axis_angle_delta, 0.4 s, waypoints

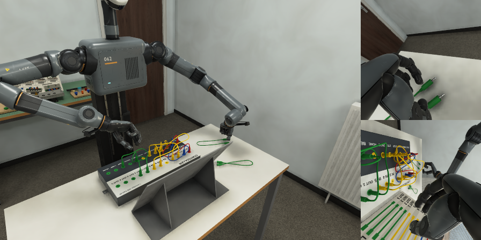R 382 -104 234, 70 24 -67, -33 94 0, 25, tips 17 26 123, 25 67 125, 6 67 124, -13 40 67. L 410 515 44, 0 0 -100, 82 -58 0, 15, tips 17 -25 108, 26 -68 109, 6 -44 75, -13 -40 67. Base. Camera 1104 -448 763, -68 57 -46, 63 77 2

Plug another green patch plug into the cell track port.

right position: 0.0 0.0 -0.1; thumb: 0.0 0.0 0.0; index: 0.0 0.1 0.0; middle: 0.0 0.0 0.0; ring: 0.0 0.0 0.1
left position: 0.0 -0.1 -0.4; rotation: -0.03 0.01 1.00 1.0; thumb: 0.0 -0.1 0.0; index: 0.0 0.0 0.0; middle: 0.0 0.0 0.0; ring: 0.0 0.0 0.0
base: 0.0 0.0 0.0
